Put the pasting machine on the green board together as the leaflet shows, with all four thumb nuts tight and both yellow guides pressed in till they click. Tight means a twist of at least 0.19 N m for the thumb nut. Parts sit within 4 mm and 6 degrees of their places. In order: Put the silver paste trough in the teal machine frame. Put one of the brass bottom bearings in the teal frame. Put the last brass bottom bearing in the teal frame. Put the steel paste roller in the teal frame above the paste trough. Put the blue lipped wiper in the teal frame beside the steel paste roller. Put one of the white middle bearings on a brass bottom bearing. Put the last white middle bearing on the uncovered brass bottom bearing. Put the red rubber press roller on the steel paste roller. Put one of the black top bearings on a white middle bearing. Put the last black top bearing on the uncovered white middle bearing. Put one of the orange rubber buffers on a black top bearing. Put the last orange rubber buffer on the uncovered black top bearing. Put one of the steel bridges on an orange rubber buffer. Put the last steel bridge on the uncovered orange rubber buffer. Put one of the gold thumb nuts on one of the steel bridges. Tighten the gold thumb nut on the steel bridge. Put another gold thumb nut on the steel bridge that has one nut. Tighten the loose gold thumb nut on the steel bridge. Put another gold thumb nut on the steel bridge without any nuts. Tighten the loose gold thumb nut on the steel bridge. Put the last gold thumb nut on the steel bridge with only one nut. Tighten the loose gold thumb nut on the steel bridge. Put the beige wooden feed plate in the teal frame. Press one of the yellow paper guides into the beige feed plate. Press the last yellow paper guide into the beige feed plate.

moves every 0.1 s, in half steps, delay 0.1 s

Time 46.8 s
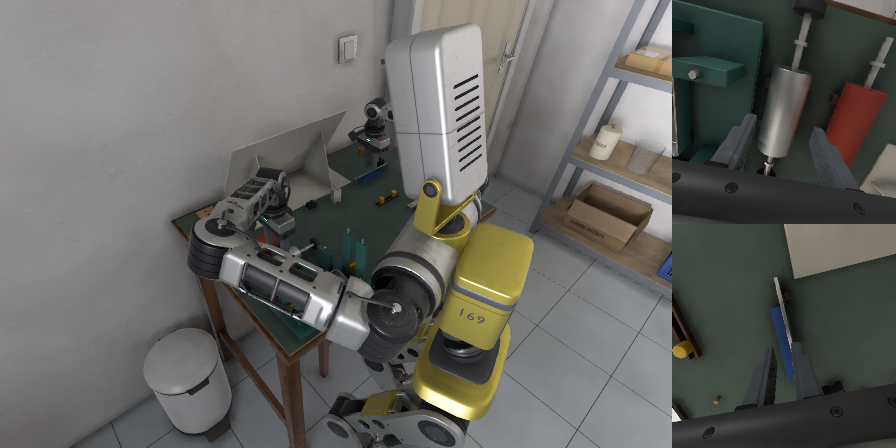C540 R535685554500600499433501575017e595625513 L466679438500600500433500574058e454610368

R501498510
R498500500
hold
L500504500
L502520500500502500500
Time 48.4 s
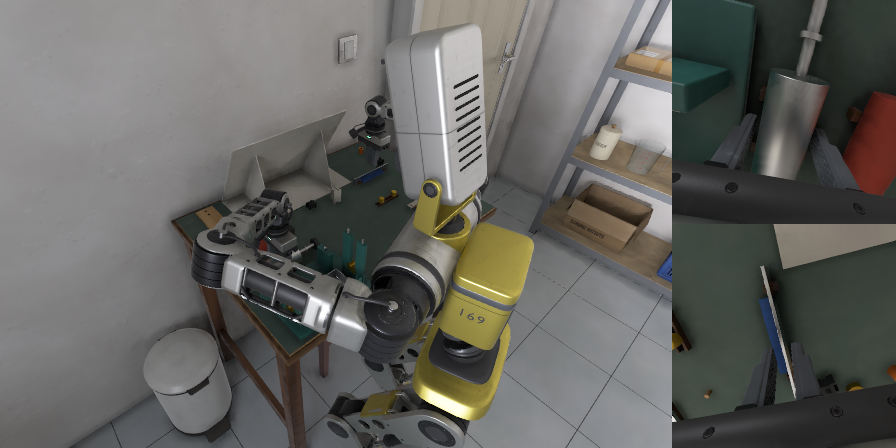C540 R535685557500600500433500575017e593625513 L466695438500600500434500575058e454618370

L500500500500500500460
L500500500500500500490
L500500500500500500490
L500500500500500500490
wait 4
L500474500
L500444500
L504408498
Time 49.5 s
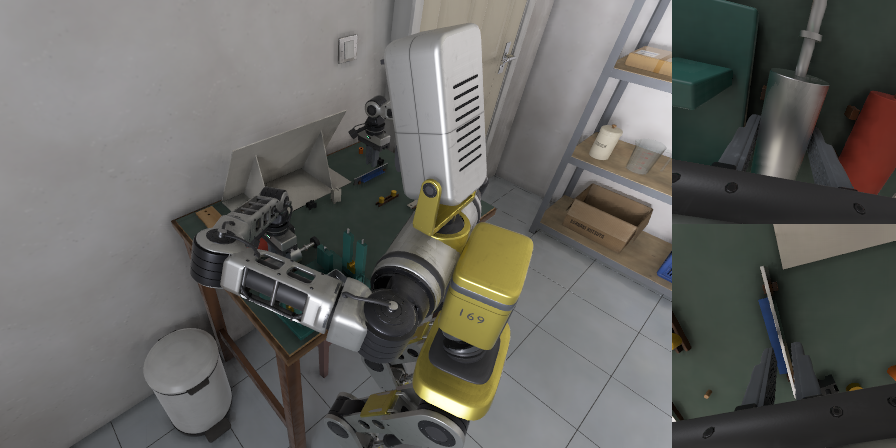C540 R535685557500600500433500575017e593625513 L466691438500600500434500575050e454617369

L511386493
L522380482e511434475
L535386471e513434471
L551400459e512442465
L566418447500498500500e510450461
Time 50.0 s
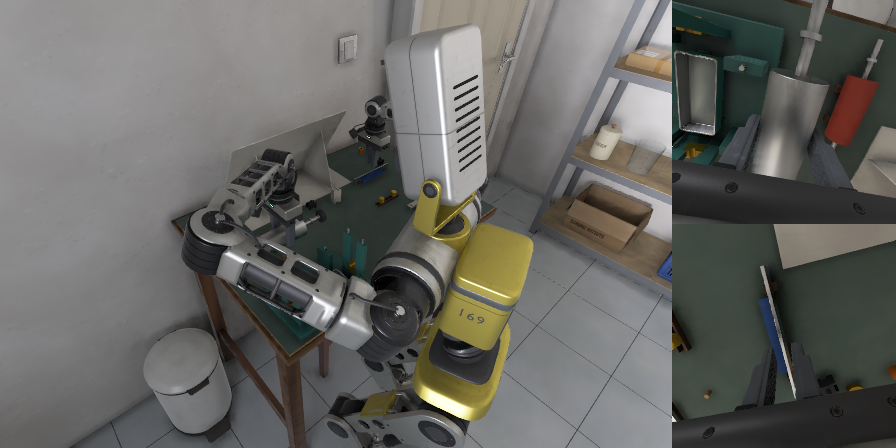C540 R535685557500600500433500575017e593625513 L472663433500600501434499575050e456602364

L579436436e511456457
L583454432e512462459
L581486432498498498500e509474469
L572516441e502488480
L546538465e496504496
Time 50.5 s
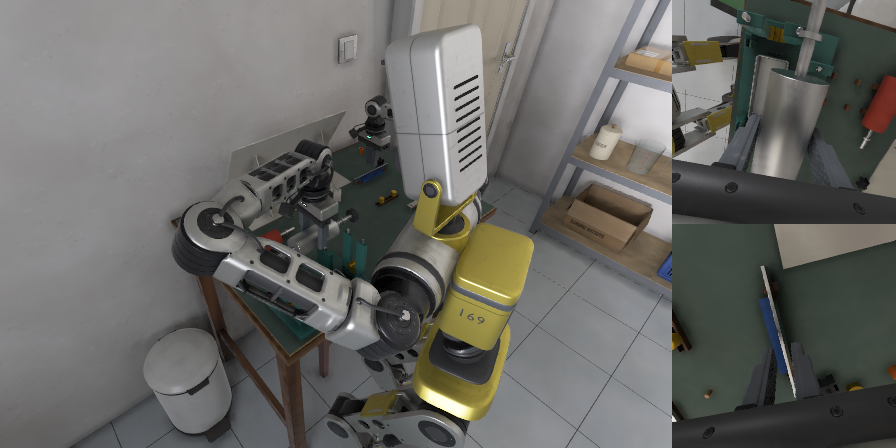C540 R535685557500600500433500575017e593625513 L491651418500600501433499574050e458591353

L520544486e493514505
L504530498e493512505
Le498504502
L500498500
hold
L500500500
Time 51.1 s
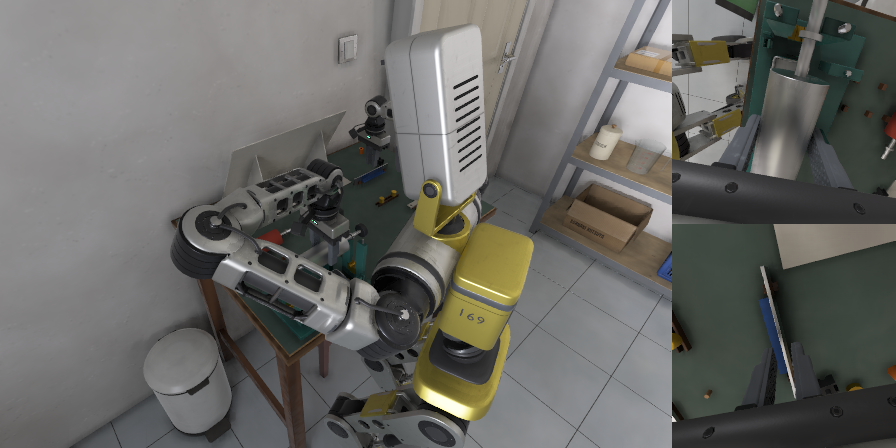C540 R535685557500600500433500575017e593625513 L497659413501600500432500574050e458593353

L502516498502500500500
L504536498502498500500
L502554498
L502564500
L502570500e492526521
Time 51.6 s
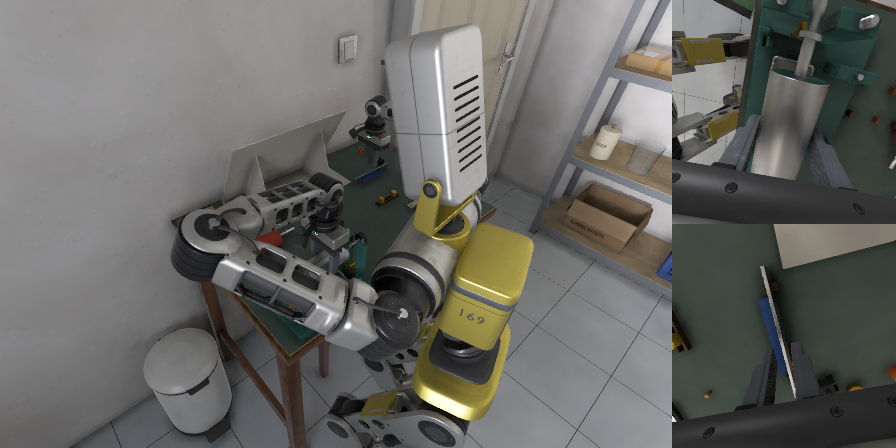C540 R535685557500600500433500575017e593625513 L498669413500600501432500573050e456596355

L500568500
L500556498
L500542498
L502526500
L500514500
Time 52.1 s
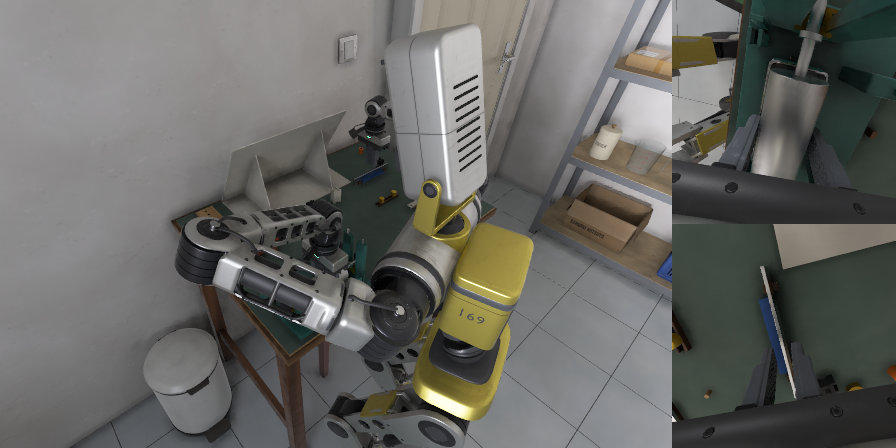C540 R535685557500600500433500575017e593625513 L498685412500600501432500573050e454604360

L500506500
hold
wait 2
L498500498
L500500496
hold
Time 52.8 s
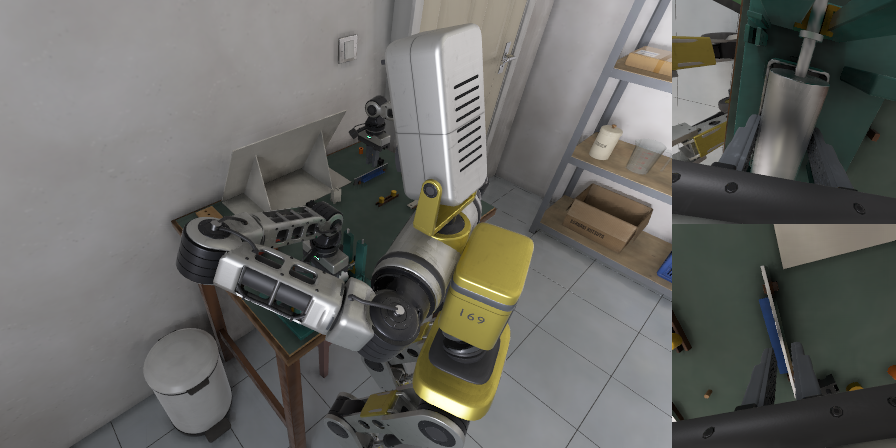C540 R535685557500600500433500575017e593625513 L498686413500600501432499573050e454605361

L504502498
L504502500
L504502502
L504502504
L502502504
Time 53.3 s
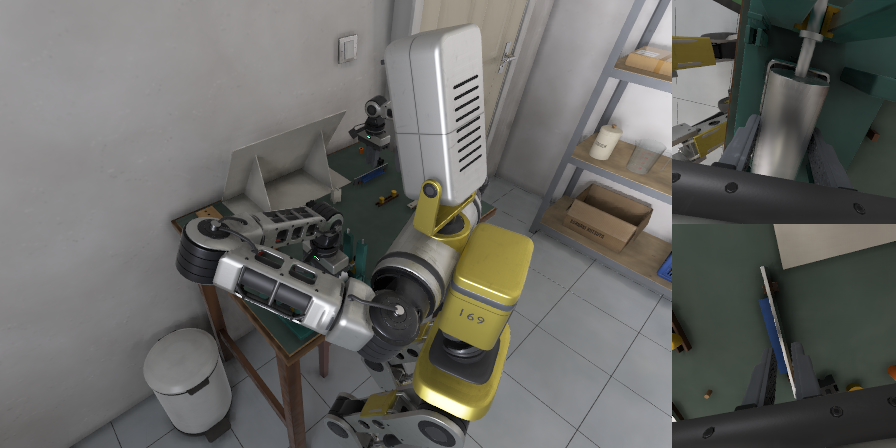C540 R535685557500600500433500575017e593625513 L498686413500600501432499573050e454605361

L498502502
L496500500
L494500497
L496500496
L498500496
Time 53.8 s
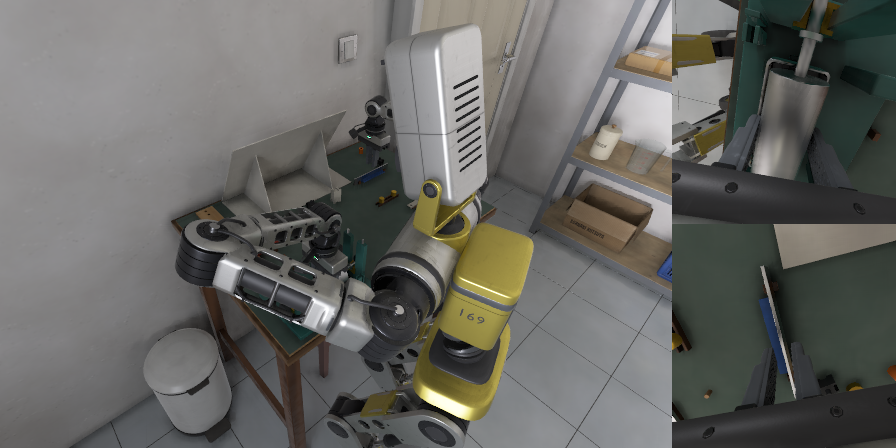C540 R535685557500600500433500575017e593625513 L498686413501600502432500573050e454605360

L500500496
L502502498
hold
L502504500
hold
hold
L502502500
hold
L502500500
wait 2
L502504500498500502514
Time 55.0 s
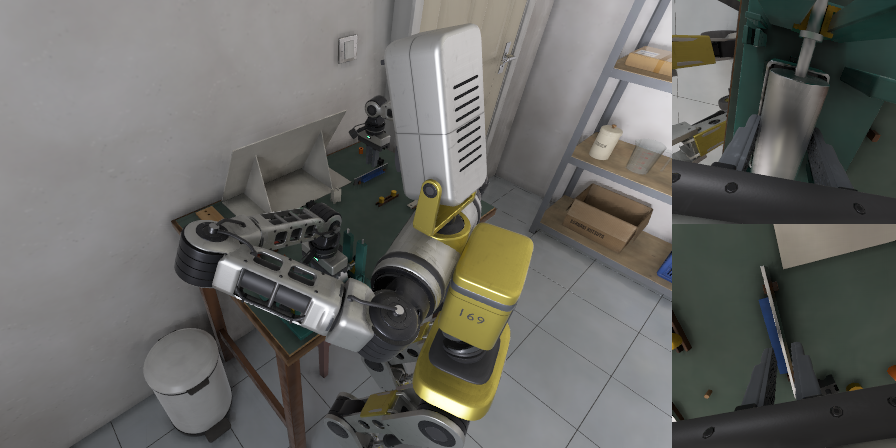C540 R535685557500600500433500575017e593625513 L498686413501600502432499573050e454605360

L502504500498500502511
hold
hold
hold
hold
L500474500
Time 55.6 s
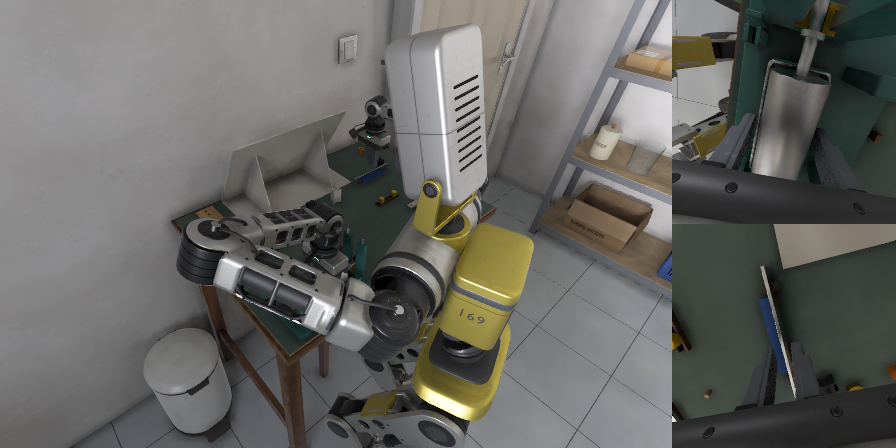C540 R535685557500600500433500575017e593625513 L498686413500600501432500573061e454605361

L498444500
L496414500e511454471
L490396497e514448459
L471392493
L445400486
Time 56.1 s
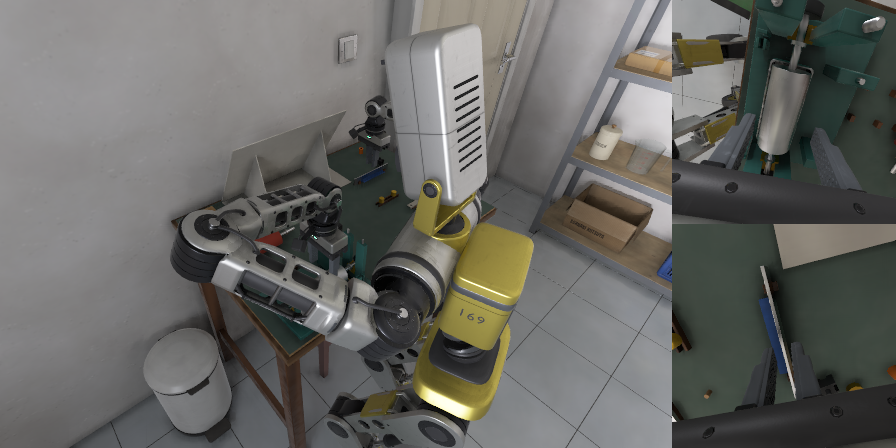C540 R535685557500600500433500575017e593625513 L496666412500600501432499573061e456597355

L417424481
L398452475
L388480472
L384498472e494524445
L380510471
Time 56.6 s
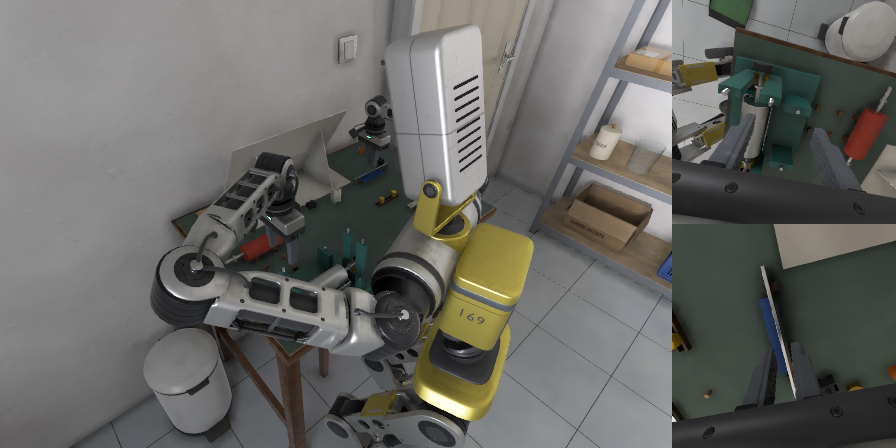C540 R535685557500600500433500575017e593625513 L472652406501600501432500573061e455597337

R500504500 L380518471
R502516500 L382524472
R502528498 L386530472
R502532498 L392542475
R502530500 L404552476
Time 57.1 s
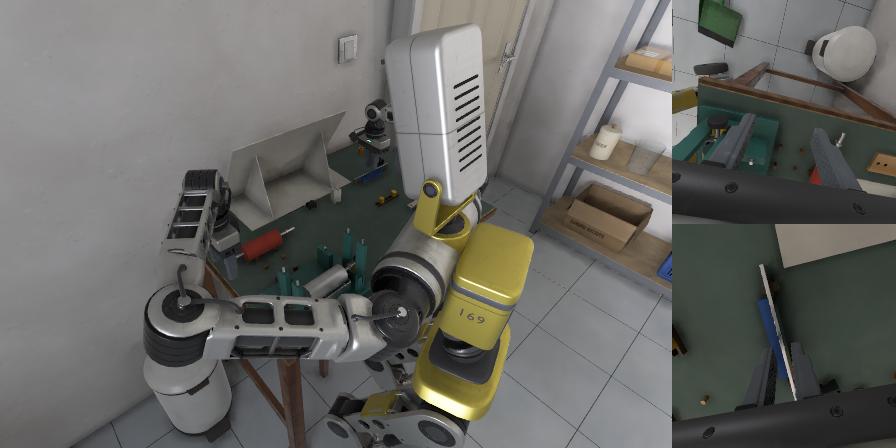C540 R536689556500600500433500575017e593626513 L441657399501600501432500573061e454605327

R502528500 L435556485e494520501
R500524500 L467550493500500504500
R500514500 L488530499
R500504500 L496510500
R500500500
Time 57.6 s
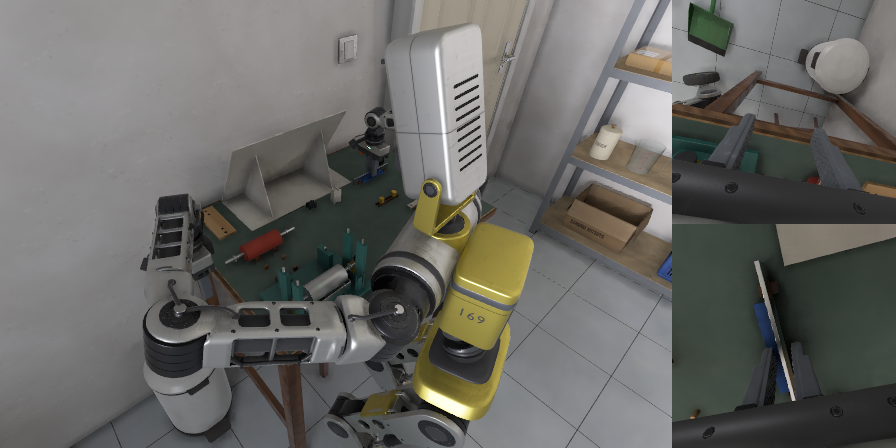C540 R536694556500600500433500575017e592627514 L428668396500600501432499573061e452611327

hold
R500500500500500500483
hold
hold
hold
hold
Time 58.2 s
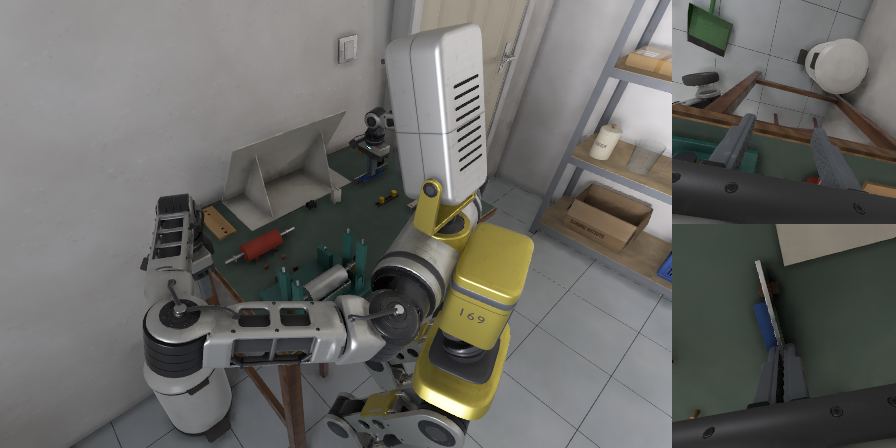C540 R536695556500600500433500575003e592627514 L428668396499600501432499573061e452611327

hold
R504478496
R511454489500498500500
R524438458500488498500
R532436429500472500500
R513442411500448500500
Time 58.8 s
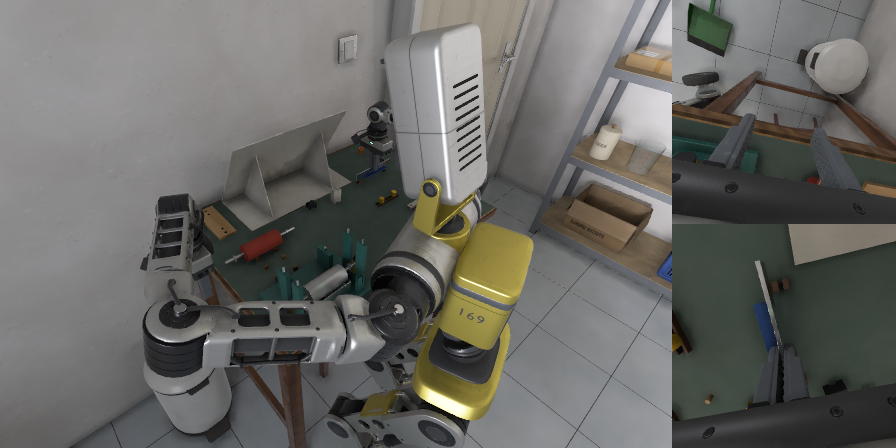C540 R538687553500600500431500572003e598626512 L428668396499600501432499573061e452611327

R488452400498428500500
R471458396498416500500
R467462396498412500500
R462464398500410500500
R460466397500410500500
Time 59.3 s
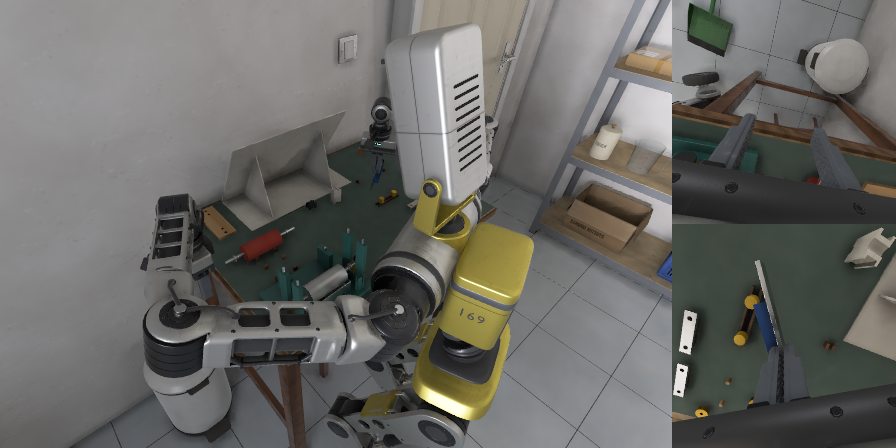C540 R537675529500600501403500524003e606626510 L428668396499600501432499573061e452611327

R460466397498412500500e463482510
R460466399498412500500e455472511
R460466399498412500500e446470513
R460466397498412500500e436470511
R463466396498412500500e431472511
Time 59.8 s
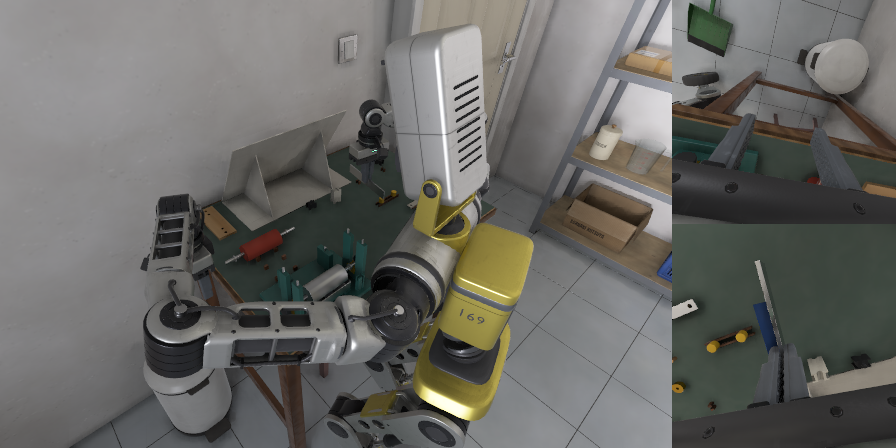C540 R526665499500600501422500438003e596621512 L428668396499600501432499573061e452611327

R465466396498414500500e419470506
R471466390498420496500e411462501
R480466387497430494500e406458492
R492468387497442490500e403456484
R502470386497452488500e400456474
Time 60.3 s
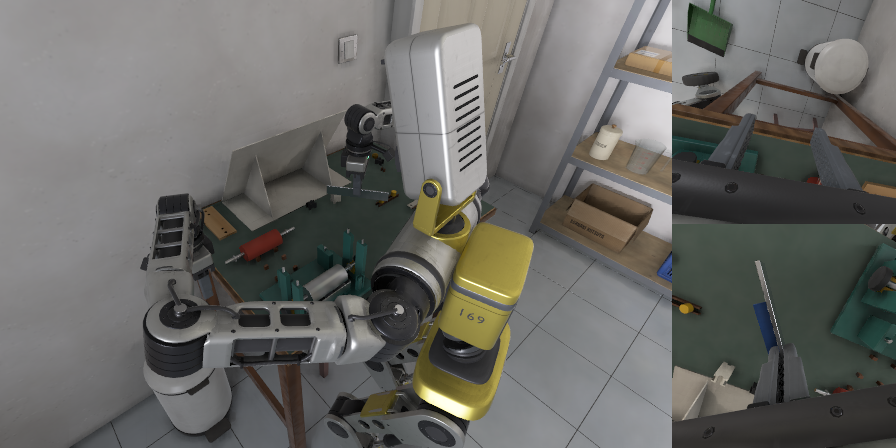C540 R518657474502600501480501402003e574611513 L428668396499600501432499573061e452611327

R512470385500462484500e397452461
R520470385500472482500e399450449
R524472388502480480500e400450437
R526474388502482480500e403452426
R522480386502480482500e405458412
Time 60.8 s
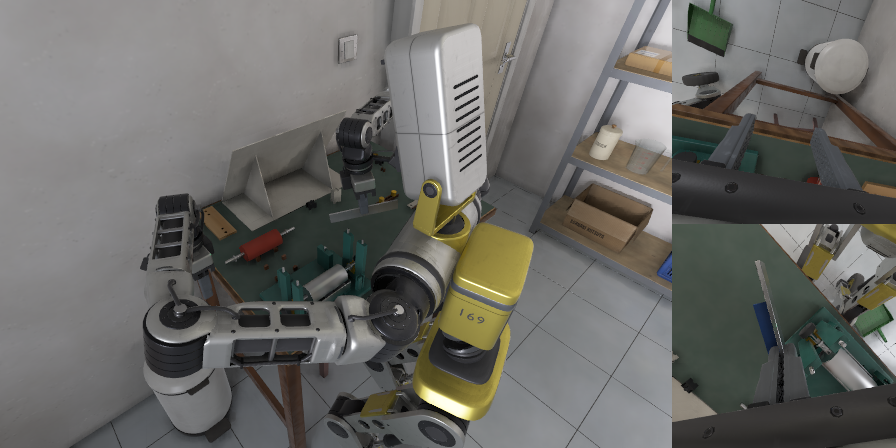C540 R521649443515599504518501402003e547598501 L428668396499600501432499573061e452611327

R514490385501478486500e408468402
R493518395500472496500e414488403
R467548408495466506500e425510414
R447576434488464517500e443532446
R434590459483466524500e462546478
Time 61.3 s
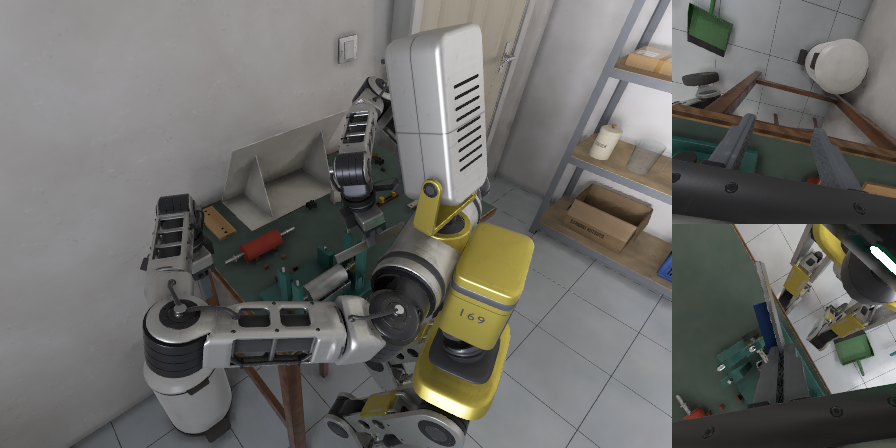C540 R522651412523597512544501410003e523592477 L428668395499600501432499573061e452611327

R430592475481468526500e472554499
R436586481482472522500e479552506
R455570487486480517500
R475550493493490509500
R488526497496496504500
